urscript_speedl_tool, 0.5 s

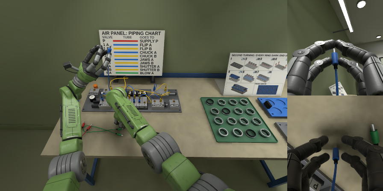R -107 706 465, 5 99 13, -63 13 -76, 21, tips 19 -19 147, 18 18 147, -18 19 146, -18 -19 147. L -152 269 496, 68 -69 23, 37 6 -93, 0, tips 18 6 146, 18 -6 146, -18 -12 146, -18 13 146. Base. Head 0 46. Camera 741, 0 72 70, 100 0 0

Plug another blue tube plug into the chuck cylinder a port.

speedl(in_tool([0.001, 0.002, -0.004, 0.00, 0.00, 0.00]), a=5) # right
rq_move(225) # right
set_thumb([0.000, 0.008, 0.000]) # right
set_index([0.000, -0.007, 0.000]) # right
set_middle([0.000, -0.008, 0.000]) # right
set_ring([0.000, 0.008, 0.000]) # right
speedl(in_tool([0.000, 0.000, 0.000, 0.00, 0.00, 0.00]), a=5) # left
rq_move(254) # left
set_thumb([0.000, 0.000, 0.000]) # left
set_index([0.000, 0.000, 0.000]) # left
set_middle([0.000, 0.000, 0.000]) # left
set_ring([0.000, 0.000, 0.000]) # left
set_base([0.000, 0.000, 0.000])
set_head([0.00, 0.00])
